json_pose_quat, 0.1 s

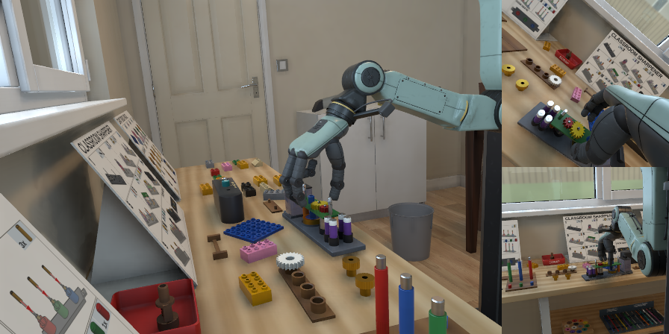R 496 -105 83, 3 -1 -100, 99 -16 3, 58, tips 20 18 149, 30 95 150, 8 94 150, -14 48 80. Base. Camera 955 542 325, -42 -88 -21, -89 45 -9
{"arm": {"position": [0.496, -0.105, 0.083], "rotation": [0.014, 0.761, 0.649, 0.006], "gripper": 0.058, "thumb": [0.020, 0.018, 0.149], "index": [0.030, 0.095, 0.150], "middle": [0.008, 0.094, 0.150], "ring": [-0.014, 0.048, 0.080]}, "base": [0.000, 0.000, 0.000]}

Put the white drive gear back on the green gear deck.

{"arm": {"position": [0.498, -0.110, 0.098], "rotation": [0.012, 0.761, 0.649, 0.002], "index": [0.030, 0.095, 0.149]}}
